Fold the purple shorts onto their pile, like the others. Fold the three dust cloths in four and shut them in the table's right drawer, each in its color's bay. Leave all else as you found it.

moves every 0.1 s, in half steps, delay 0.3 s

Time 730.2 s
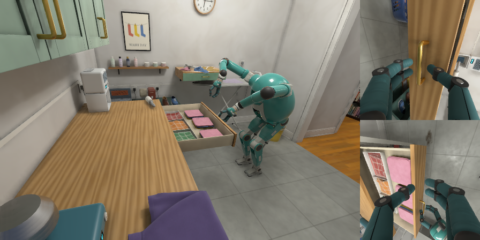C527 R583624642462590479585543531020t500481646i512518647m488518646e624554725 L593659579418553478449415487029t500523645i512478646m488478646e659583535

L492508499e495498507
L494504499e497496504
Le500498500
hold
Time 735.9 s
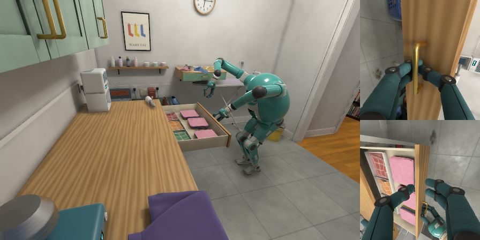C527 R568624638461590479585544531020t500481646i512518647m488518646e608554720 L575661574418553478448415487000t500501643i512496646m488495646e642582533

B506500500
B507500500
B508500500
B509500500
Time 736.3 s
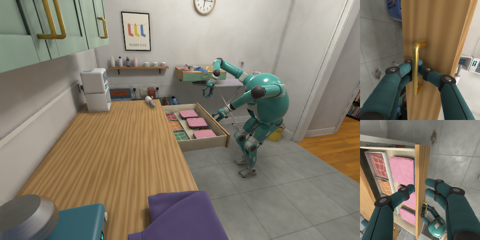C527 R565624637461590479585544531020t500481646i512518647m488518646e606554720 L573661574418553478448415487000t500501643i512496647m488495646e640582532

B510500500
B510500500
B510500500
B510500500
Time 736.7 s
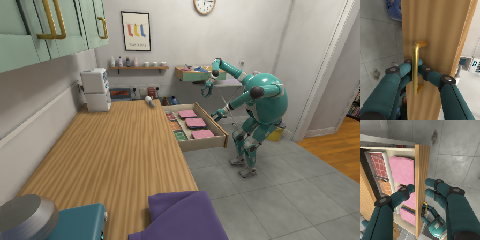C527 R562624637461590479585544531020t500481646i512518647m488518646e603554719 L570661573418553478448415487000t500501643i512496647m488495646e637582531

B510500500
B510500500
B511500500
B511500500
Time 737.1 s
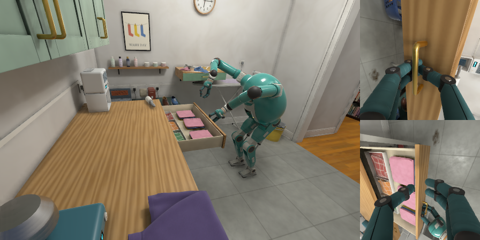C527 R558624635461590479585544531020t500481646i512518647m488518646e599554718 L565661572418553478448415487000t500501643i512496647m488495646e632582530

B510500500
B510499500
B510499500
B510500500
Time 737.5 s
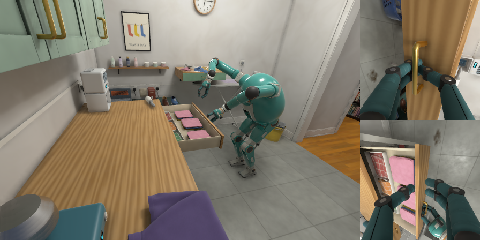C527 R553624634461590479585544531020t500481646i512518647m488518646e594554717 L561661571418553478448415487000t500501643i512496647m488495646e628582529

B509500500
B508500500
B508500500
B507500499
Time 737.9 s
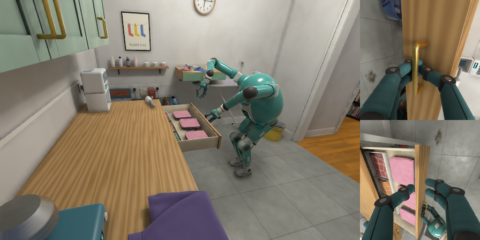C527 R549624633461590479585544531020t500481646i512518647m488518646e590554716 L556661569418553478448415487000t500501643i512496647m488495646e624582528

B506500500
B506500500
B505500500
B504500500
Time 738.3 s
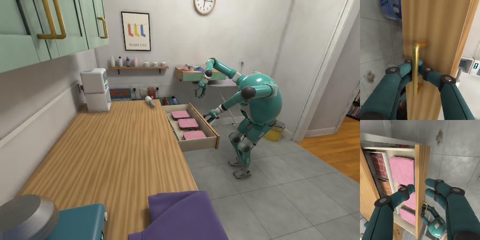C527 R546624632461590479585544531020t500481646i512518647m488518646e587554715 L553661569418553478448415487000t500501643i512496647m488495646e620582527

B503500500
hold
B501500500
hold
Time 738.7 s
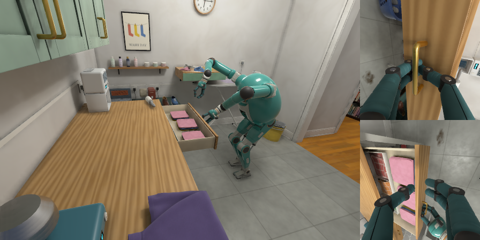C527 R543624632461590479585544531020t500481646i512518647m488518646e584554714 L551661568418553478448415487000t500501643i512496647m488495646e618582527

Lt500500501i500505498 B502500500
B503500500
B504500500
Lt500501500i500503498 B506500500
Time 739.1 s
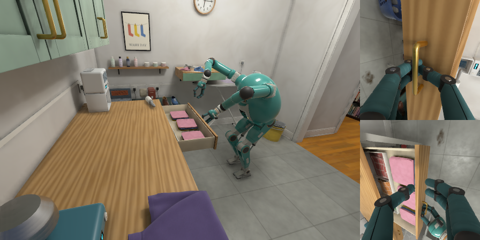C527 R543624632461590479585544531020t500481646i512518647m488518646e584554714 L550661568418553478448415487000t500501643i512496647m488495646e617582526

B507500500
Lt500499500i500506498m500504499 B508500500
B509500500
Lt500500501 B510500500
